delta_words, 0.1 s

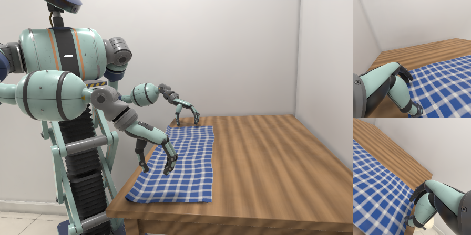R -76 283 589, -1 100 -1, 100 1 -3, 39, tips 15 20 124, 21 74 126, 4 74 125, -12 74 121. L 26 333 1178, 1 90 -45, -99 7 12, 70, tips 15 -4 124, 21 -89 126, 4 -90 125, -13 -90 122. Camera 1117, -2 25 97, 100 8 0

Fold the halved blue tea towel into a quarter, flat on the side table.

R right 0 open 1t500500500i500500500m500500500 L right 0 open 8t500500500i500500500m500482499r500490500
